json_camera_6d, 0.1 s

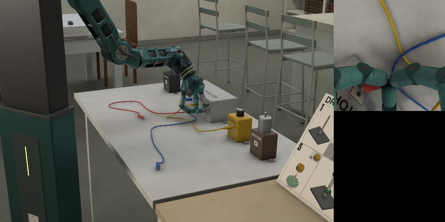R 115 7 1913, 13 92 38, -75 -15 64, 5, tips 0 -11 137, 8 5 136, -10 6 136. Base. Camera 1538, 0 -94 -34
{"arm": {"position": [0.115, 0.007, 1.913], "rotation": [-0.642, 0.372, -0.670, -0.755, -0.153, 0.638], "gripper": 0.005, "thumb": [0.000, -0.011, 0.137], "index": [0.008, 0.005, 0.136], "middle": [-0.010, 0.006, 0.136]}, "base": [0.000, 0.000, 0.000]}

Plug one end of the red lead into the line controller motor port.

{"arm": {"position": [0.125, 0.003, 1.917], "rotation": [-0.642, 0.377, -0.668, -0.754, -0.152, 0.639], "gripper": 0.003, "thumb": [0.000, -0.010, 0.136], "index": [0.009, 0.004, 0.136], "middle": [-0.008, 0.004, 0.135]}, "base": [0.000, 0.000, 0.000]}
